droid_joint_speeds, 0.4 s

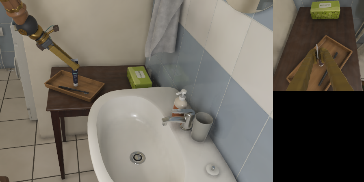R joints -50 31 123 -104 25 138, 653 559 802, 63 12 -77, 18 -98 0, 7. Camera 620 -683 1539, 25 77 -59, 97 -24 9

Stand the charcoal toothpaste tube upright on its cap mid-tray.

[0.00, 0.01, 0.00, -0.02, 0.00, 0.02, 0.96]
